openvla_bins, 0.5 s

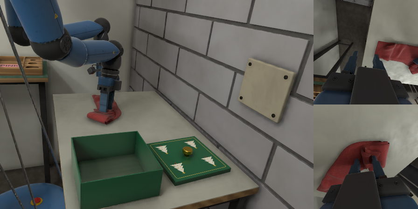R -199 13 977, -16 97 21, -23 17 -96, 38. L -266 -135 1172, -11 92 38, 38 39 -84, 48. Base. Camera 437, 12 -92 -38

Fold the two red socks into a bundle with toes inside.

131 124 142 151 132 125 117 128 128 128 128 128 128 130 128 128 128
